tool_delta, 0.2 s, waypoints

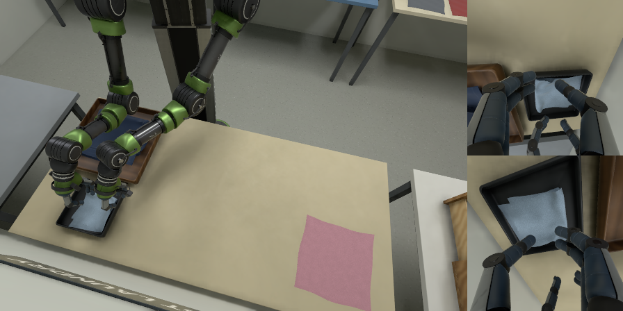R -537 909 293, 4 100 -9, 41 6 91, 30, tips 0 -24 145, 12 23 147, -12 23 147. L -415 909 284, -12 99 -7, -35 -10 -93, 30, tips 0 24 146, 12 -23 146, -12 -23 147. Base. Camera 1016, 3 88 47, 100 -3 0

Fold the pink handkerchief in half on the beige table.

R500500500498500500501t500500500i500500500m500500500 L500500499t500499499i500500500m500500500 B499595479
